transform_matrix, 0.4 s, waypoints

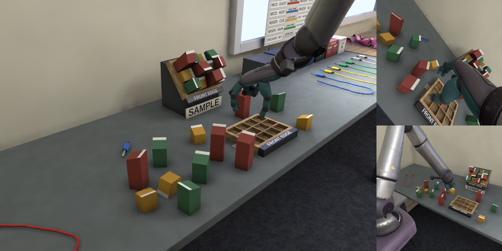R 554 -31 148, 9 -2 -100, 93 36 7, 59, tips 15 10 125, 24 83 125, 6 84 125, -10 40 66, -22 40 59. Base. Camera 96 614 502, 65 -60 -46, -67 -74 0
matrix: -0.353 0.932 0.085 0.554 0.934 0.356 -0.024 -0.031 -0.053 0.071 -0.996 0.148; gripper: 0.059; thumb: 0.015 0.010 0.125; index: 0.024 0.083 0.125; middle: 0.006 0.084 0.125; ring: -0.010 0.040 0.066; little: -0.022 0.040 0.059
base: 0.000 0.000 0.000

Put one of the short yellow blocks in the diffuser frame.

matrix: -0.759 0.650 0.044 0.561 0.651 0.757 0.052 0.152 0.001 0.068 -0.998 0.149; thumb: 0.015 0.010 0.124; index: 0.023 0.084 0.125; little: -0.021 0.040 0.059
